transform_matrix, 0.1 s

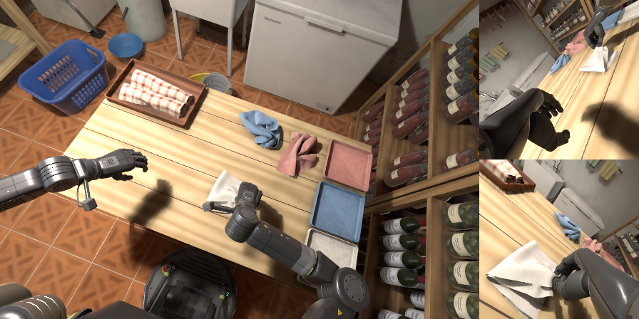R 453 -64 57, 5 0 -100, 100 4 5, 0, tips 15 44 122, 22 57 125, 4 52 123, -13 51 121, -27 53 109. L 390 291 112, 15 -9 -98, -81 56 -17, 36, tips 15 -21 124, 21 -72 125, 4 -73 125, -12 -73 121, -27 -75 109. Base. Camera 251 -48 858, 39 5 -92, 34 -93 9
right matrix: -0.043 0.998 0.049 0.453 0.999 0.043 0.000 -0.064 -0.002 0.049 -0.999 0.057; gripper: 0.000; thumb: 0.015 0.044 0.122; index: 0.022 0.057 0.125; middle: 0.004 0.052 0.123; ring: -0.013 0.051 0.121; little: -0.027 0.053 0.109
left matrix: -0.570 -0.808 0.148 0.390 -0.821 0.563 -0.093 0.291 -0.009 -0.175 -0.985 0.112; gripper: 0.036; thumb: 0.015 -0.021 0.124; index: 0.021 -0.072 0.125; middle: 0.004 -0.073 0.125; ring: -0.012 -0.073 0.121; little: -0.027 -0.075 0.109
base: 0.000 0.000 0.000

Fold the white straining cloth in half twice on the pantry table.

right matrix: -0.023 0.999 0.049 0.450 1.000 0.023 -0.001 -0.056 -0.002 0.049 -0.999 0.068; thumb: 0.017 0.053 0.118; index: 0.021 0.048 0.122; little: -0.027 0.054 0.109
left matrix: -0.570 -0.808 0.149 0.390 -0.821 0.563 -0.093 0.291 -0.009 -0.175 -0.985 0.113; little: -0.028 -0.075 0.109
